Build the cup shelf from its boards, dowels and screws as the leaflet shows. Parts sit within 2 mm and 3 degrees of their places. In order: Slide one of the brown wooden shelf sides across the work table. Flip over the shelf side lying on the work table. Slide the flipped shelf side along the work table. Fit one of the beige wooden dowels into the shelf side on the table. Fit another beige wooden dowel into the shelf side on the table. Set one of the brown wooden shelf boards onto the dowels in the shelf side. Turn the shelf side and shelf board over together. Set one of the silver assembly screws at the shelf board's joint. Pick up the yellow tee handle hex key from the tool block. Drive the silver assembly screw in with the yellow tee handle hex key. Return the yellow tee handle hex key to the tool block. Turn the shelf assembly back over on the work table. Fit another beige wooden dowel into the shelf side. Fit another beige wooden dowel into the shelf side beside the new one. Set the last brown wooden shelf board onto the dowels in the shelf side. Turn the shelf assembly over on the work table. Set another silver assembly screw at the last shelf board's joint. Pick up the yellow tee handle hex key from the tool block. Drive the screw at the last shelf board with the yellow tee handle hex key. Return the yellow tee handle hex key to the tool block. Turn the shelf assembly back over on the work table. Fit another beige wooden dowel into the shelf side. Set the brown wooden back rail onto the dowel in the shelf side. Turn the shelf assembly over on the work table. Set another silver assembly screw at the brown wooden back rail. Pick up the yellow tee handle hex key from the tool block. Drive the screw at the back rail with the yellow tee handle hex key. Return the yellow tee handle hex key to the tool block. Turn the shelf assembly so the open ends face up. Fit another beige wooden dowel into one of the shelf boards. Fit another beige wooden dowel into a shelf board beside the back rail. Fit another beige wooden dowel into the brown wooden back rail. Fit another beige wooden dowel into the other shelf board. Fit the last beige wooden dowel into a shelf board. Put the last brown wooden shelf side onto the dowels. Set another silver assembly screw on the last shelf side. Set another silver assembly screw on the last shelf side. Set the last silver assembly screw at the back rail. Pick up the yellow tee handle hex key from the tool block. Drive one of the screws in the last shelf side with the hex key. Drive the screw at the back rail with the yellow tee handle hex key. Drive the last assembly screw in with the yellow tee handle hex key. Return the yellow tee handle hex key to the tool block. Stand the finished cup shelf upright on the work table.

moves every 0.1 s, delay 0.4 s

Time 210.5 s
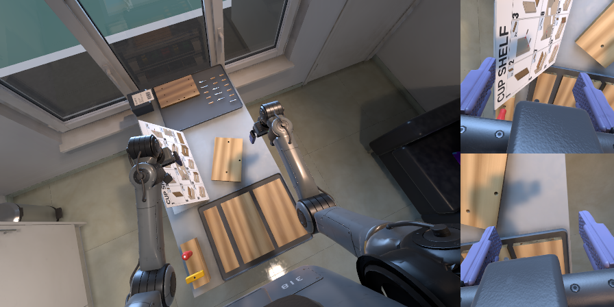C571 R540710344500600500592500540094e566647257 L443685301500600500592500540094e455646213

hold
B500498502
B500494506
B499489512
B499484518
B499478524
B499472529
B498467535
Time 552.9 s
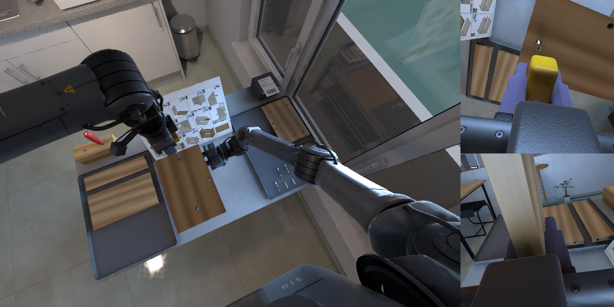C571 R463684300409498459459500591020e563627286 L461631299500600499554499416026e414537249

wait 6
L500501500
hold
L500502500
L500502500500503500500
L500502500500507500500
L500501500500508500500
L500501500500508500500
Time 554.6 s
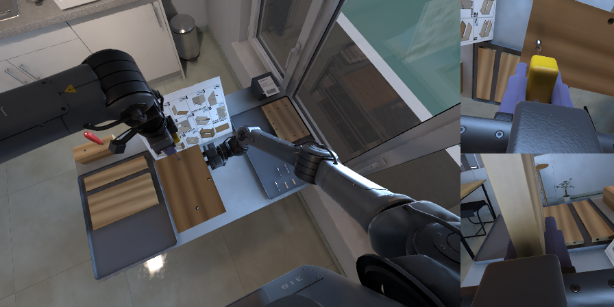C571 R463684300409499459459500591020e563627286 L461631300499600499547499412026e414536249

L500502500500508500500
L500502500500508500500
L500502500500508500500
L500501500500508500500
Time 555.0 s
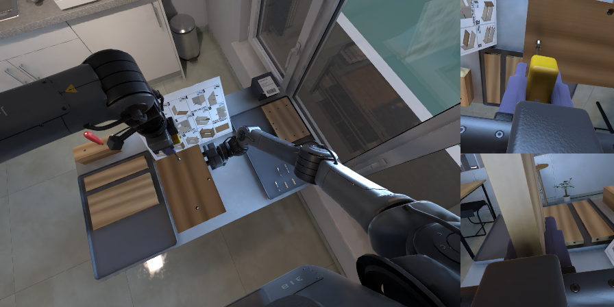C571 R463684300409499459459500591020e563627286 L461631300499600499536499407026e415536249

L500501500500508500500
L500502499501509500500
L500502499501508500500
L500501499500508500500
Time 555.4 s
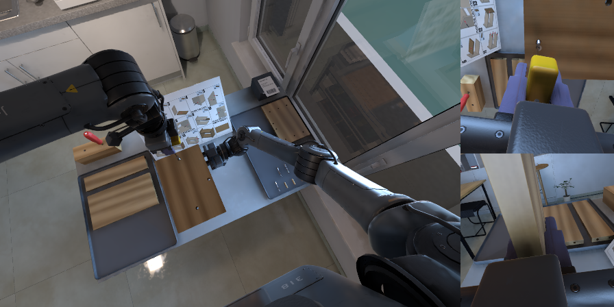C571 R463684300409499459459500591020e563627286 L461631300499600499525499403026e415535249

L500501500499508500500
L500501500500508500500
L500502500500508500500
L500501500500508500500
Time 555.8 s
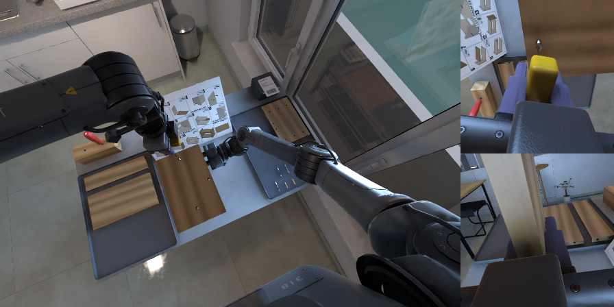C571 R463684300409499459459500591020e563627286 L461631300499600500512500401026e415534249

L500501500500508500500
L500501500500508500500
L499502500500508500500
L500502500500508500500
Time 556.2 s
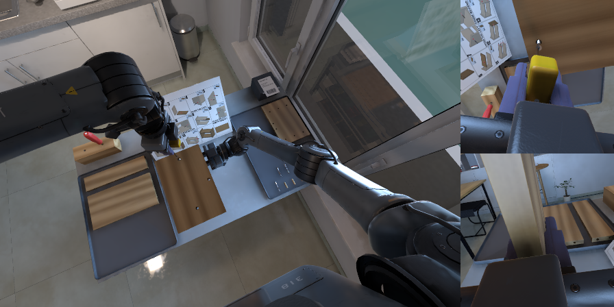C571 R463684300409499459459500591020e563627286 L461631300499600500500500400026e415534249

L500501499500508500500
L500501500499508500500
L499502501499508500500
L499502500500508500500
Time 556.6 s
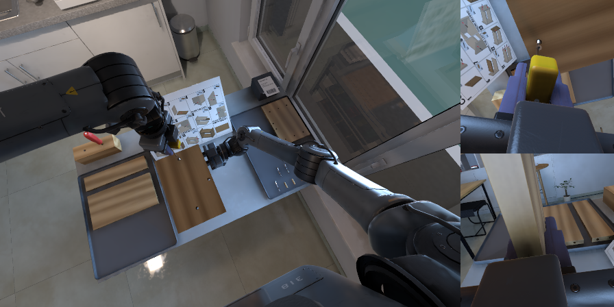C571 R463684300409499459459500591020e563627286 L461631300499600500488500401026e416533249

L500501499500508500500
L500501499500507500500
L499501500500507500500
L499501500500508500500
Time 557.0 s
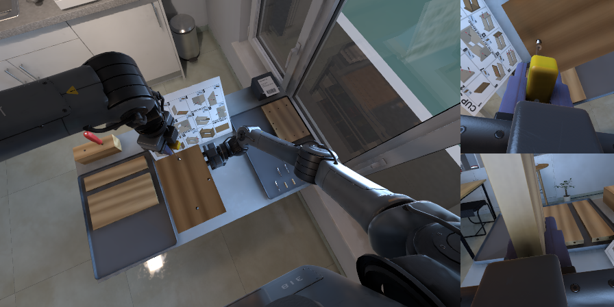C571 R463684300409499459459500591020e563627286 L461631300499600499475499403026e416533249

L499502500500508500500
L500501499500508501500
L500501499500508501500
L500502499500508500500
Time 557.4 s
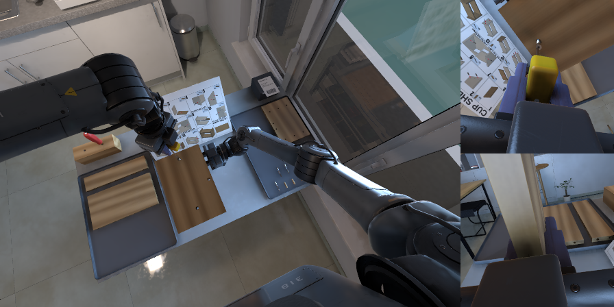C571 R463684300409499459459500591020e563627286 L461631300499600500464500407026e416532248

L499502501499508500500
L499501500499508500500
L499501499500508500500
L500502500500508501500
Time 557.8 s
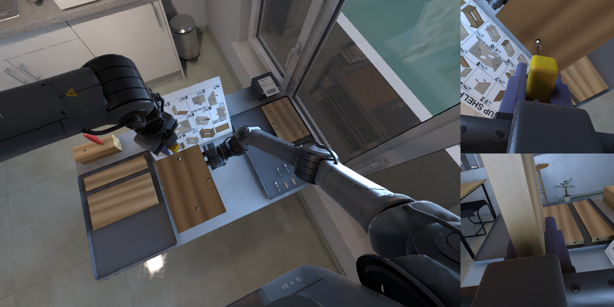C571 R463684300409499459459500591020e563627286 L461631300499600501453500412026e416531248

L500502500500508501500
L499501499500508500500
L500501499500508500500
L501501499500507501500
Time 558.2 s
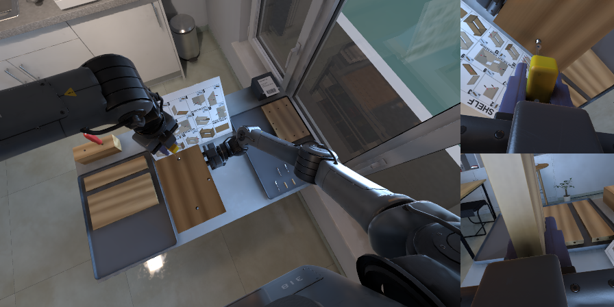C571 R463684300409499459459500591020e563627286 L460631300499600501442500418026e416531248

L499502500500508500500
L499501501499508500500
L499501501499508500500
L500501499500508500500
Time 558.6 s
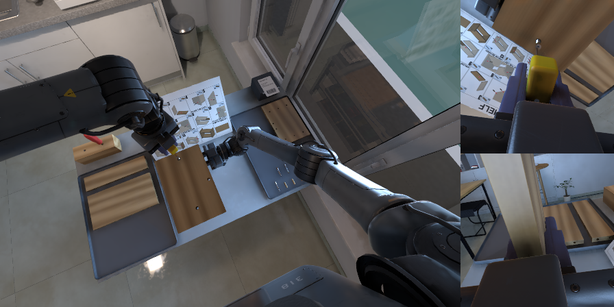C571 R463684300409499459459500591020e563627286 L461631300499600501433500426026e417530248

L499501499501508500500
L499502500500508500500
L500501500500507501500
L500501500500507501500
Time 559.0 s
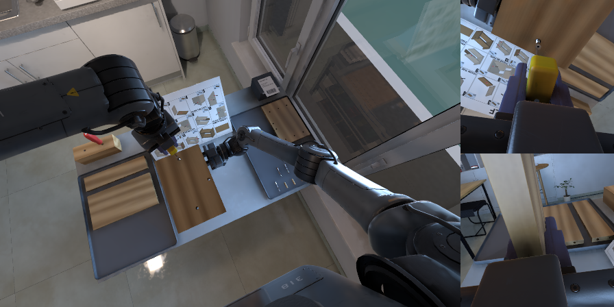C571 R463684300409499459459500591020e563627286 L461631300499600500424499435026e417529248

L499502499500508500500
L499502500500508500500
L499501500500508500500
L499501500499508500500
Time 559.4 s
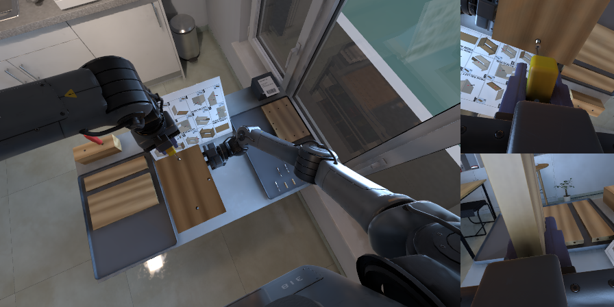C571 R463684300409499459459500591020e563627286 L461631300499600501417500444026e417529248

L499501500500508500500
L500502500500508501500
L500501500500507501500
L499501500500507500500
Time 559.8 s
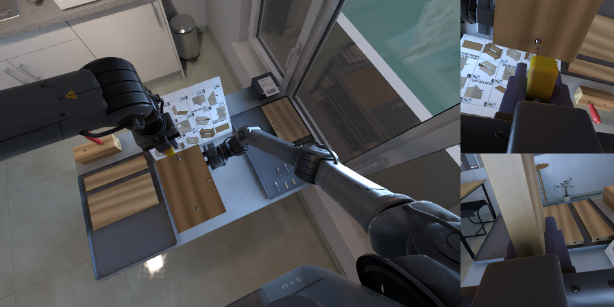C571 R463684300409499459459500591020e563627286 L461631300499600501411500455026e417528248

hold
hold
hold
L500499500
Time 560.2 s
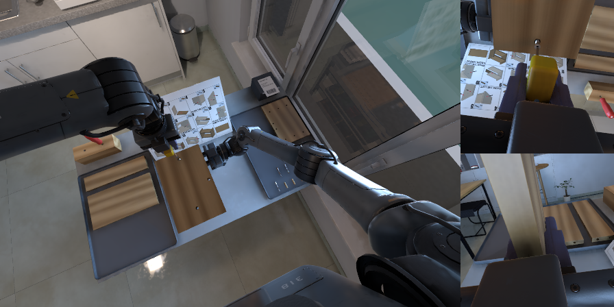C571 R463684300409499459459500591020e563627286 L461631300499600501406500466026e418527248

hold
L500498500
L501497501500500501500
hold
hold
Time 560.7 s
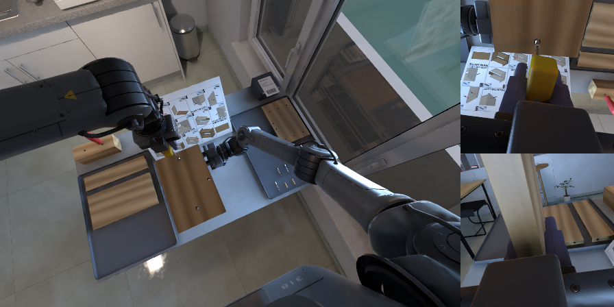C571 R463684300409499459459500591020e563627286 L461631300499600501405500469026e418527247

hold
hold
L500500500500490500500
L500500500500473500500
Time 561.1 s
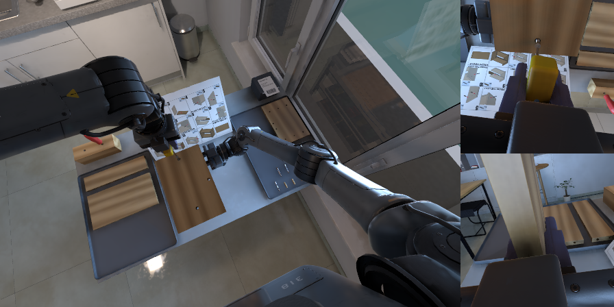C571 R463684300409499459459500591020e563627286 L461630300499600501405499469026e419527248

L499499500500462500500
L499499501500458500500
L499500500500458500500e497508502
L500500499500458500500
L500500500500458500500
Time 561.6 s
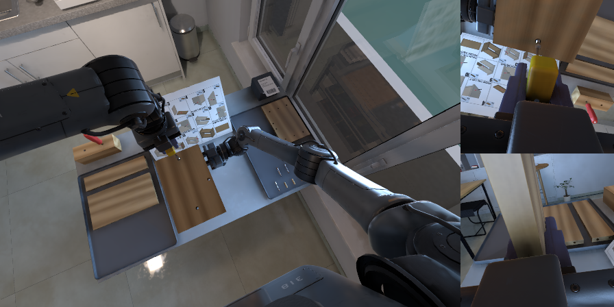C571 R463684300409499459459500591020e563627286 L461630300498600501417499445026e418528248

L500500500500458500500
L500500500500458500500e498505500
L500500500500458500500e502496500
L500499500500458500500
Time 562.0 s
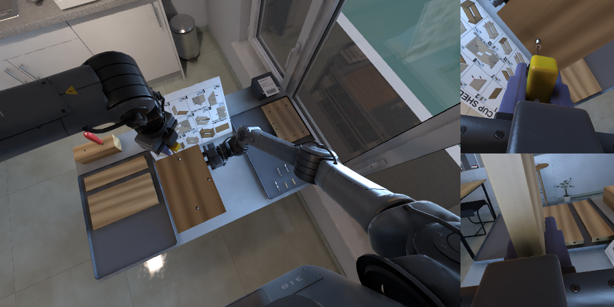C571 R463684300409499459459500591020e563627286 L461630300498600500468499405026e416533249

L500499501500458500500e500500500
L499500500500458499500e501497499
L500499500500458500500
L500500500500458500500e498504500
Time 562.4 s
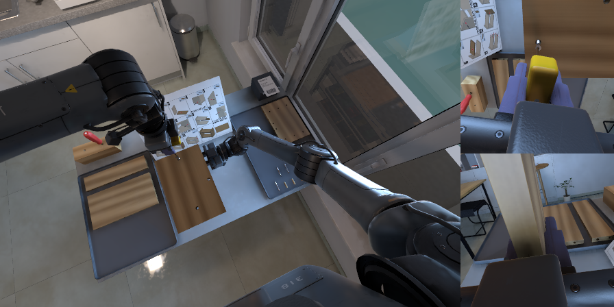C571 R463684300409499459459500591020e563627286 L461630299499600499531499405026e415535249

L500500500500457500500e500499499
L500499500500467500500
L500499501500485500500
L500500501
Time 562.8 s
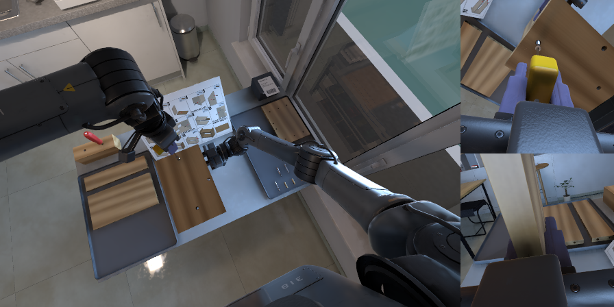C571 R463684300409499459459500591020e563627286 L461630299500600499583499444026e415535249

L500500500
hold
hold
hold
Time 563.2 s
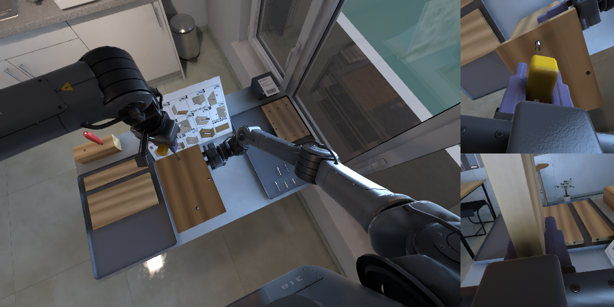C571 R463684300409499459459500591020e563627286 L461629300500600499598499479026e415535249

hold
hold
L499500500
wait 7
L500501500
L500502501
L499503501
L499502500
L499502500
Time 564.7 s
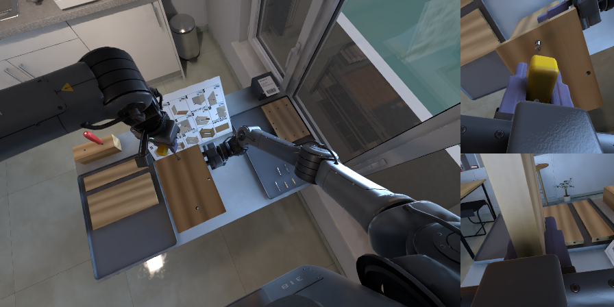C571 R463684300409499459459500591020e563627286 L461630299500600499598499479026e414535249

L500503499
hold
L500502499
hold
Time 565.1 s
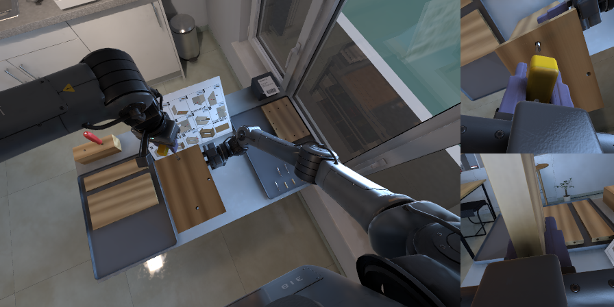C571 R463684300409499459459500591020e563627286 L461630300501600499598499479026e414536249

hold
hold
hold
hold
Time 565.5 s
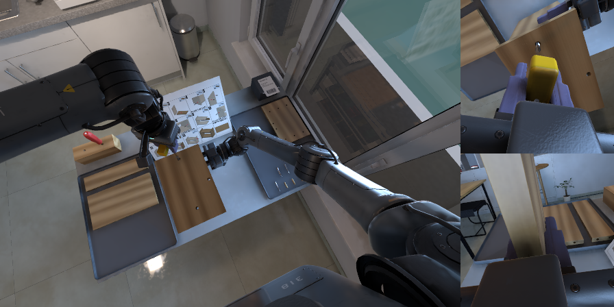C571 R463684300409499459459500591020e563627286 L461630300500600499598499479026e414536249

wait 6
L499501500
hold
L499500499
L499499499
L499499498
hold
hold
hold
hold
hold
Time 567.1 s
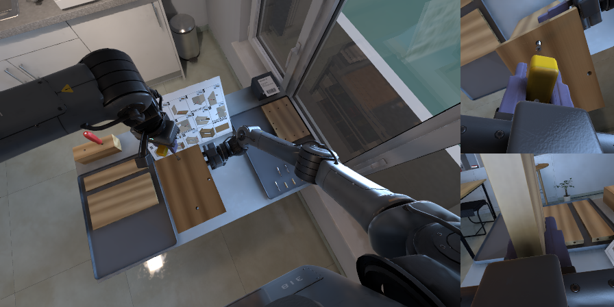C571 R463684300409499459459500591020e563627286 L461630299500600499598499479026e414536249

L500500500
L500501500
L499502500
L499503500
L499503500500502500500
L499503500500505500500
L499502500500508500500
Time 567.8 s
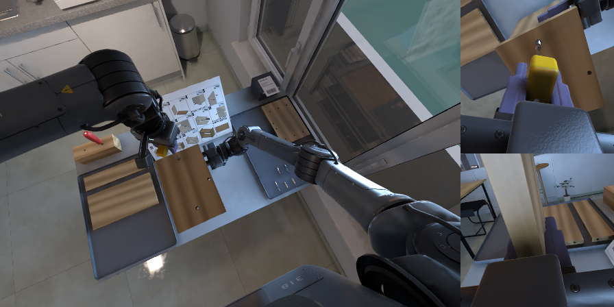C571 R463684300409499459459500591020e563627286 L461630299500600499598499479026e414536249

L500502499500509500500
L501502499500510501500
L501502500500510501500
L500502500500509500500
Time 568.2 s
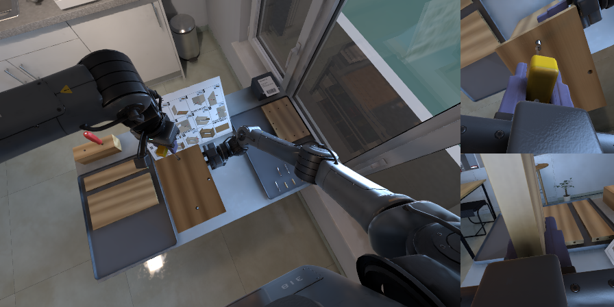C571 R463684300409499459459500591020e563627286 L461630299501600499597499475026e414536248

L499502500500509499500
L500503499500509500500
L500502499500509500500
L500502499500510500500
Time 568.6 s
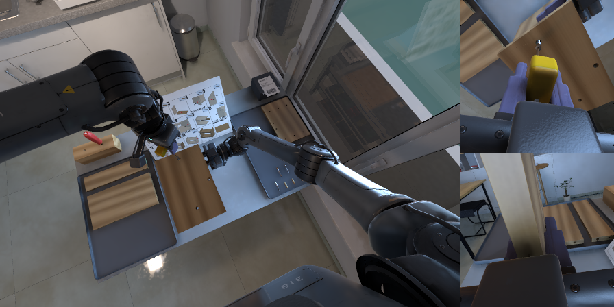C571 R463684300409499459459500591020e563627286 L461630299500600499592500462026e415535249

L500502500500510500500
L500502501499507500500
hold
L500501500
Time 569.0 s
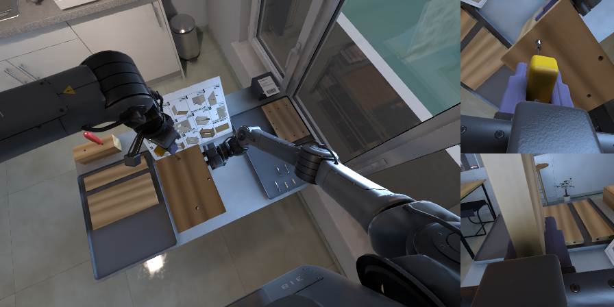C571 R463684300409499459459500591020e564627286 L461630299500600499586500450026e415534249

hold
L500500500
L499499500
L499499501
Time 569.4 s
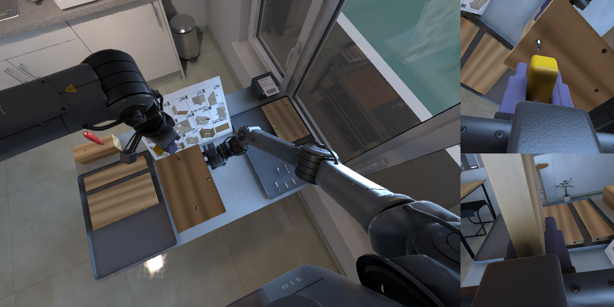C571 R463684300409499459459500591020e563627286 L461630299500600498581499441026e415534249

hold
hold
hold
hold
hold
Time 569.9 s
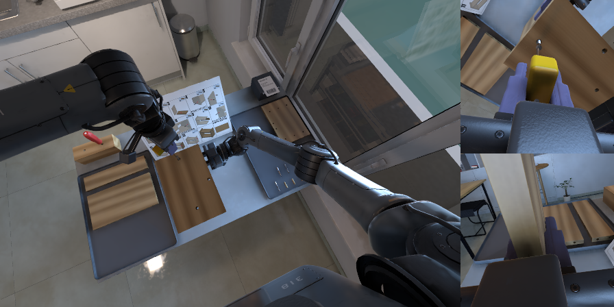C571 R463684300409499459459500591020e563627286 L460630299500600498581499441026e415534249

L500500501
L500501501
L499502501
L499503500
L499503499501498500500
L499503500500495500500
L500502499500492500500
L499502499500491500500
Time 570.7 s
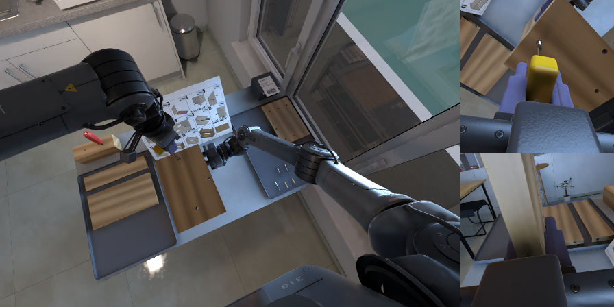C571 R463684300409499459459500591020e563627286 L460630300500600498581499441026e415534249

L499502500500491500500
L499502500500490500500
L500502500500490501500
L499503499500491500500
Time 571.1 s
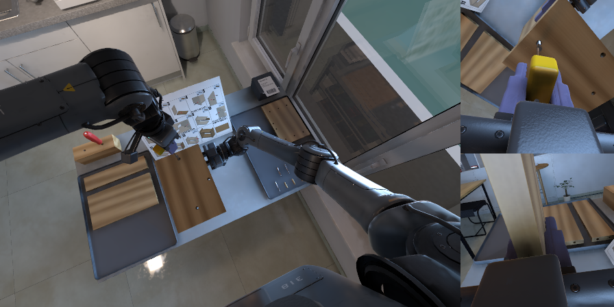C571 R463684300409499459459500591020e563627286 L460630300500600499585499447026e415535249

L499503500500491500500
L499502500500491500500
L500502499500491501500
L500502499500490501500
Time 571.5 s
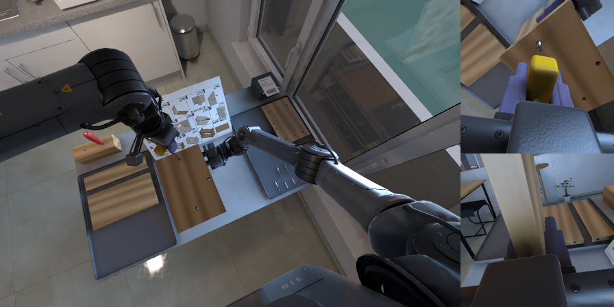C571 R463684300409499459459500591020e563627286 L460630300500600499591499460026e414536249

L499502499500493500500
L500502500500497500500
L500501500
hold
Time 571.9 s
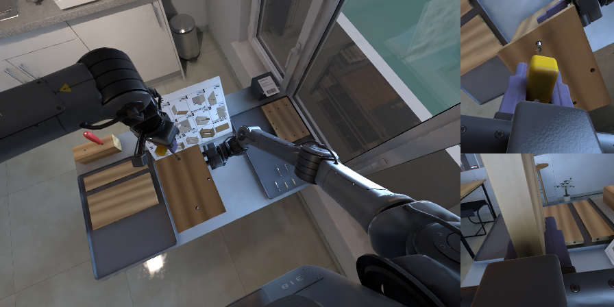C571 R463684300409499459459500591020e563627286 L460630300501600499596499472026e413537249

L500500500
L500499500
hold
hold
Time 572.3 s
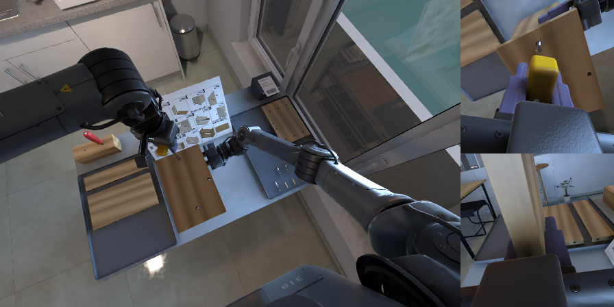C571 R463684300409499459459500591020e563627286 L460630300500600499598499479026e413538249

hold
L500500500
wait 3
L500501500
L500502500
L500503500
L500503501499502500500
L500503501499506500500
L500502500500508500500
L499502499501509499500
L499502500500509499500
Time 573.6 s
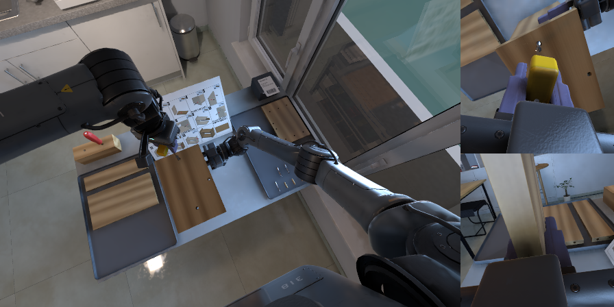C571 R463684300409499459459500591020e563627286 L461630300500600499598500479026e413538249

L500502500500509500500
L501502500500509501500
L500502499500509500500
L499502500500509499500
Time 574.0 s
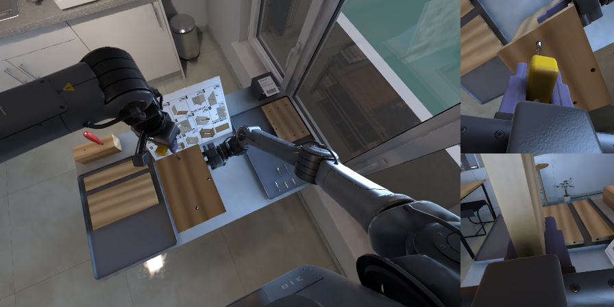C571 R463684300409499459459500591020e563627286 L461630300500600499595499468026e414537249

L499502500500509499500
L500502500500509500500
L499502499500510500500
L500500500500496500500
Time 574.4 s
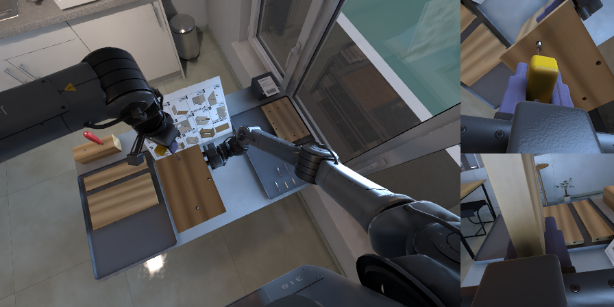C571 R463684300409499459459500591020e563627286 L461630300500600498590500456026e414537249

hold
hold
hold
hold
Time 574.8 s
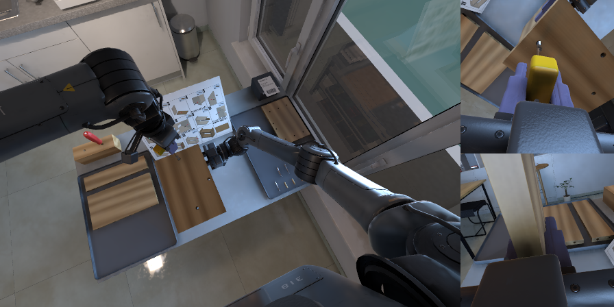C571 R463684300409499459459500591020e563627286 L460630300500600499582499443026e414536249

L499499500
L500498500500499500500
L500498500500494500500e501493498
L500498500500489500500e502490498
L500499499501485500500
L500500498501484500500
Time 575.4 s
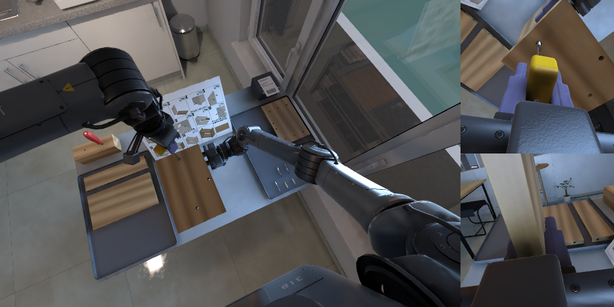C571 R463684300409499459459500591020e563627286 L460630300500600498586499450026e414537249

L500500499500484500500
L501499500500484500500e499501499
L500500499501484500500
L500500499501485500500
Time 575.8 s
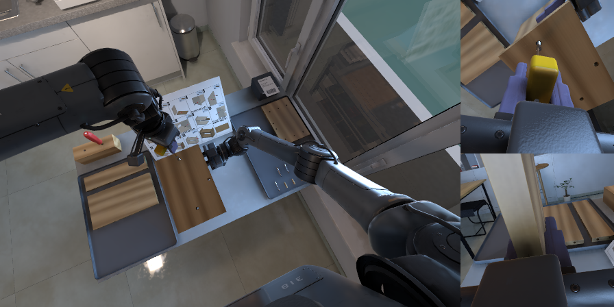C571 R463684300409499459459500591020e563627286 L461630299500600499593499464026e414535249

L500499500500487500500
L500500500500490500500
L500500501500494500500
hold
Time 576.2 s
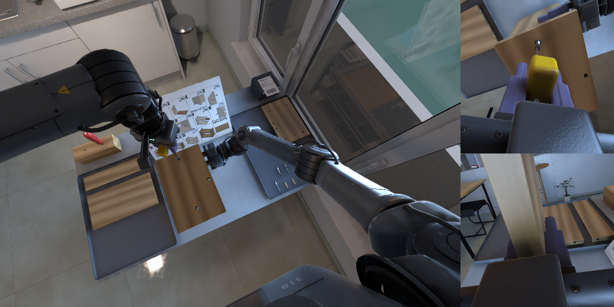C571 R463683300409499459459500591020e564627286 L461630299501600500599499488026e413536248

hold
hold
L500500500500501500500
L500501500500502500500
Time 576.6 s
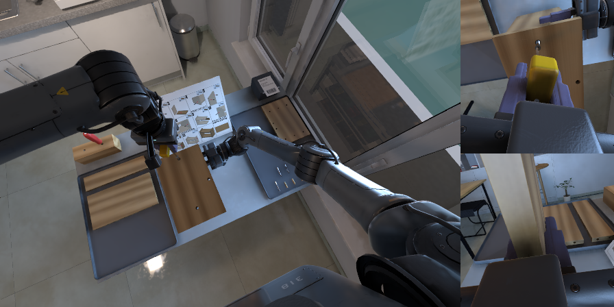C571 R463683300409499459459500591020e564627286 L461630299501600500600499503026e413537248

L500502500
L500502500
L499502500
L499502500
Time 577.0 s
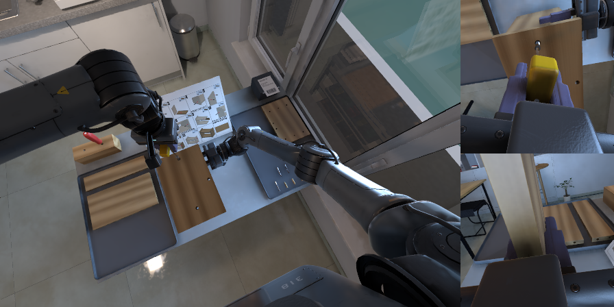C571 R463683300409499459459500591020e564627286 L461630299501600500600499503026e413537248

L499502500
L500503500
hold
hold
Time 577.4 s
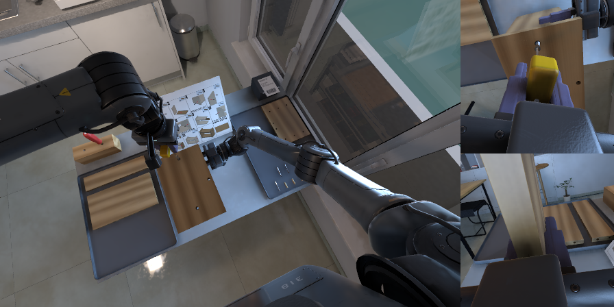C571 R463683300409499459459500591020e564627286 L461631299501600500600499502026e413537248

L500504499
L499505499500504500500
L499506500500523500500e503495501
L500506499500542501500
L500506499501551501500
L500506500500554500500e506490500
